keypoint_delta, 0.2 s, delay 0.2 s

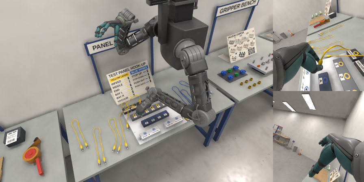R -184 373 818, -30 65 -70, -53 -72 -44, 96, tips 15 -12 123, 21 106 124, 4 106 125, -13 107 122. L -54 957 788, -12 98 16, 81 0 59, 3, tips 16 -33 124, 16 -58 126, 7 -45 63, -10 -43 55. Base. Camera 1109, -6 68 73, 100 9 0

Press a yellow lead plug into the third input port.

R500500500 L545516533450475551459475555t501490497i502511496m500500500r500500500 B500500500
